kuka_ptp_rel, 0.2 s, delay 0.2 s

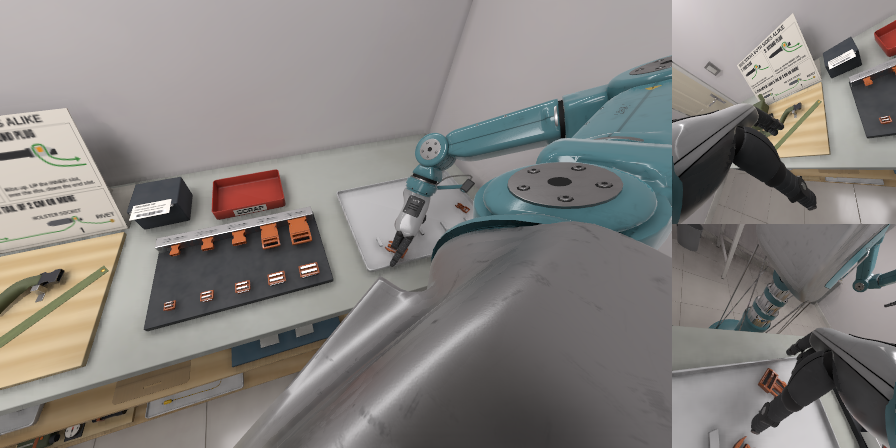R joints 72 105 -102 117 122 -60 -109, 203 -410 37, 0 0 -100, -16 99 0, 72, tips 15 -12 123, 16 106 124, 6 43 76. L joints 52 36 -24 129 41 -115 44, 462 226 227, 0 0 -100, -100 0 0, 96, tips 15 12 123, 21 -106 124, 4 -106 125. Torso joints 329. Base. Head -49 52. Camera 110 -57 528, 41 -47 -78, -75 -66 0

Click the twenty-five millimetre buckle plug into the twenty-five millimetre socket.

R: PTP_REL {A1 -0.22, A2 -0.43, A3 -0.44, A4 -0.37, A5 0.03, A6 0.57, A7 -0.37}
R: GRIP(52.5)
R: SET_thumb({thumb_x 0.0, thumb_y 4.4, thumb_z -0.6})
R: SET_index({index_x 0.0, index_y -6.1, index_z 0.0})
